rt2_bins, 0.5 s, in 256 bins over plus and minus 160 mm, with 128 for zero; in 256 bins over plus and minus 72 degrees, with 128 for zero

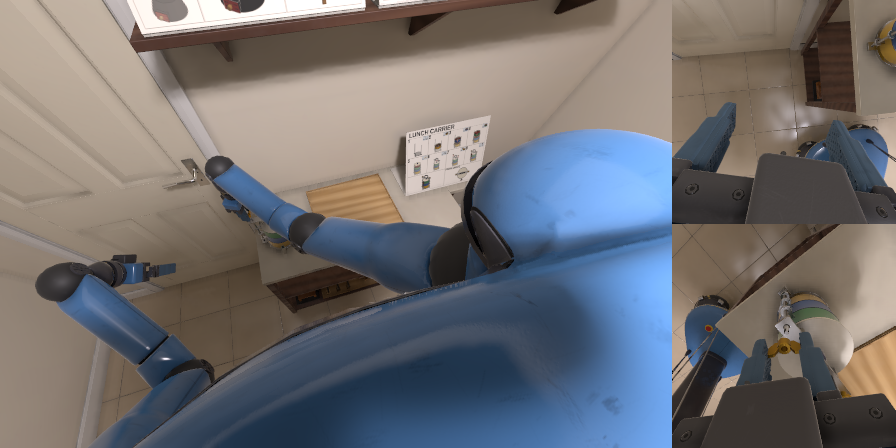R 631 23 236, 1 0 -100, 78 -62 1, 32. L 549 323 278, 38 -20 -90, -48 -88 0, 94. Base. Camera 89 -32 935, 43 -25 -87, -49 -87 0

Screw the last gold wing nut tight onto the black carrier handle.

0 130 129 126 128 129 129 255 128 128 128 128 128 128 0 128 128 128
